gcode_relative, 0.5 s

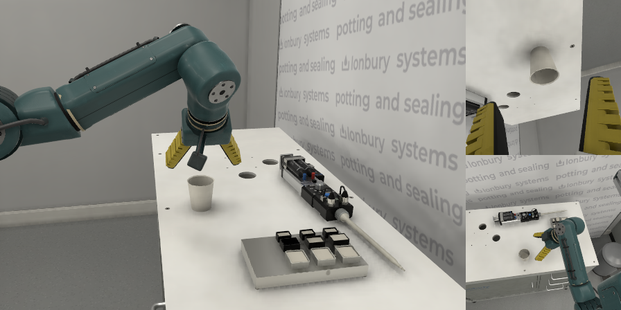R 335 143 130, 3 61 -79, -100 5 0, 92. Base. Camera 235 -569 405, 20 92 -34, 98 -21 1

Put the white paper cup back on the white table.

G91 G1 X-0.2 Y-0.5 Z0.8
